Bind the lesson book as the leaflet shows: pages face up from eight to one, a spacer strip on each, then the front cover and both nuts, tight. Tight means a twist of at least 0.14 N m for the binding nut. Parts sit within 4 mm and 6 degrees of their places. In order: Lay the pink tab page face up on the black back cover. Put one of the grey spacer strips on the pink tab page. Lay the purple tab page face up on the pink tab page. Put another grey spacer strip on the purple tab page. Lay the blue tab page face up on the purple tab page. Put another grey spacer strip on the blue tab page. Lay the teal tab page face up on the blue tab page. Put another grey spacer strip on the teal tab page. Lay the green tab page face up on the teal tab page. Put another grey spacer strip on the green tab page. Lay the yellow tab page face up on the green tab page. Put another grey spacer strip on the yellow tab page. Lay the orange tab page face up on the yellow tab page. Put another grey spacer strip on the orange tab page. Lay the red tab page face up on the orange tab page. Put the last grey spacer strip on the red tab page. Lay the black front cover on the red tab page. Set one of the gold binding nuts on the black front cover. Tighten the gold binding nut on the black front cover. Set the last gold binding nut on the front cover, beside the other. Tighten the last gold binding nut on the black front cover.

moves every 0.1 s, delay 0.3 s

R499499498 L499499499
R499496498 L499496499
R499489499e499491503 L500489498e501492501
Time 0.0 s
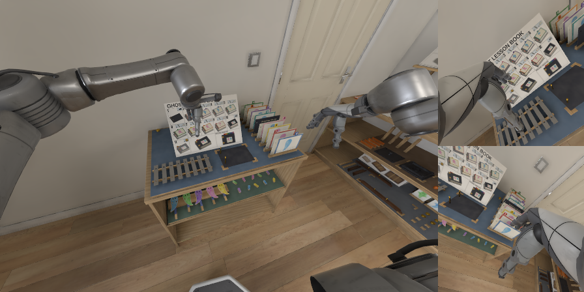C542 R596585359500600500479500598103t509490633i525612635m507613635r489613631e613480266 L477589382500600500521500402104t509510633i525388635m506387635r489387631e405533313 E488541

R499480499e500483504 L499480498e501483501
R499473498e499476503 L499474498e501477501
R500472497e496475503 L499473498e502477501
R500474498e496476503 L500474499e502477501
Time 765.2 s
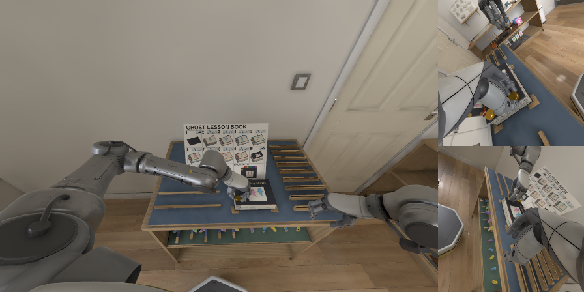C542 R591633302500600500418500557040t514522634i526579635m507579635r489544571e648589211 L520651333502600500400502504017t516467634i525433635m507434635r489456570e408590335 E518541

Lt503469488r500499497
Lt503469487r500499497
L499499499501502500500t503469487r500499497
L499499499501504500500t503469487r500499497
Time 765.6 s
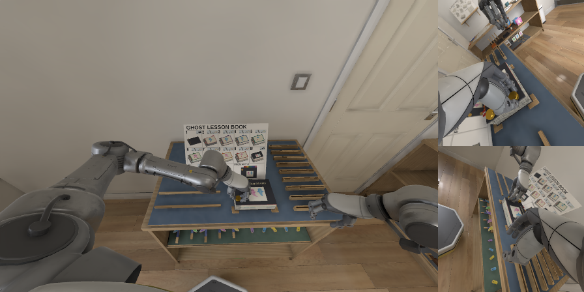C542 R591633302500600500418500557040t514522634i526579635m507579635r489544571e649589211 L520651333502600500400502504016t516466634i526433635m506434635r489456566e408590335 E518541

L499499499500505500500t503469488
L499499499500505500500t503470488r500499499
L499499499500505500500t503470488r500499499
L499499499500505500500t503470487
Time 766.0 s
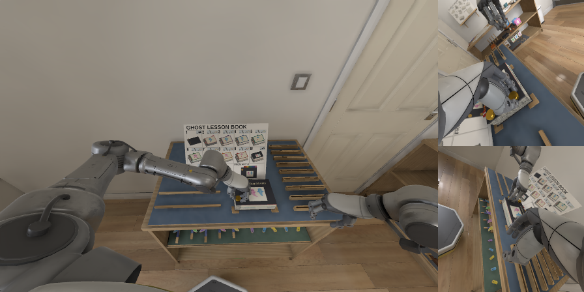C542 R591633302500600500418500557040t514522634i526579635m507579635r489544571e649589211 L520651333502600500400502506016t516466634i527433635m506434635r489455562e408590335 E518541

L499499500500505500500t503470487
L499499499500505500500t503470487m500513494
L500499499500504500500t503470488i496518493
L500499499500503500500t502470488
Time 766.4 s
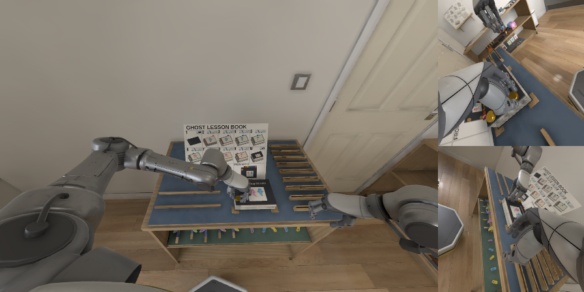C542 R591633302500600500418500557040t514522634i526579635m507579635r489544571e649589211 L520651333502600500401502513016t516466634i527433636m506434634r489454560e408587337 E518541

L499499498500502500500t502470488
L499499498500502500500t502470488
L499499498500502500500t502470488
L499499498500502500500t502470488
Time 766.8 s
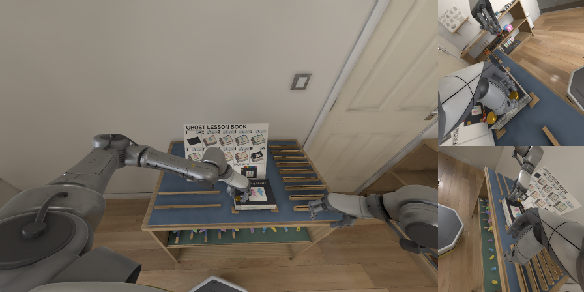C542 R591633302500600500418500557040t514522634i526579635m507579635r489544571e649589210 L520651333501600500402501518016t516466634i526432636m507435634r489454560e409585338 E518541

L499499498500503500500t502470488m500512495
L499499498500505500500t502470488
L499499498500505500500t502470488
L499499498500505500500t502470488i497519493
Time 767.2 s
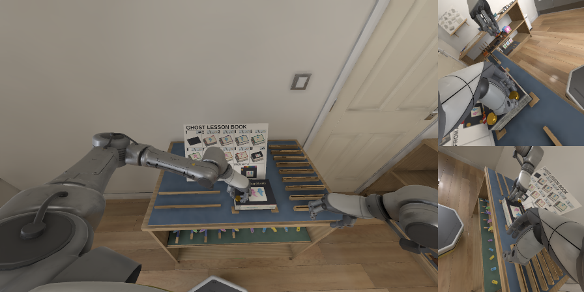C542 R591633302500600500418500557040t514522634i526579635m507579635r489544571e648589210 L520651333502600500402502520016t516466634i526432636m507435634r489454560e410584338 E518541

L498499498500505500500t502470488m499511495
L498499498500505500500t502470488
L498500498500504500500t502470488
L498500498500503500500t502470488
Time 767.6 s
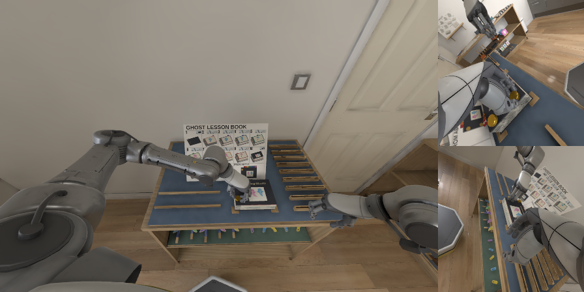C542 R591633302500600500418500557040t514522634i526579635m507579635r489544571e648588210 L520651333502600500403502526016t516466634i526432636m507436634r489454560e411582339 E518541

L498499498500503500500t502470488
Lt502470488
L498499498500502501500t502470488
L498499497500502501500t501470488
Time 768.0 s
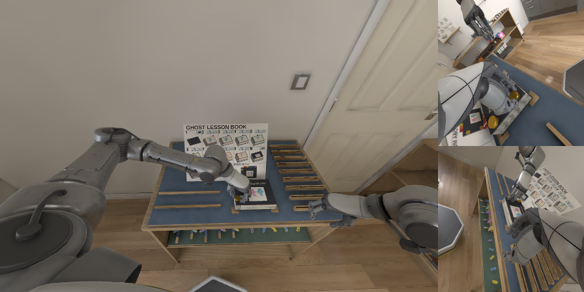C542 R591633302500600500418500557040t514522634i526579635m507579635r489544571e648588210 L520651333502600500405502532015t516466634i525432636m506436634r489454560e411580340 E518541

Lt501470488i497520492
Lt501470488
L498499498500501500500t501470488
Lt501470488
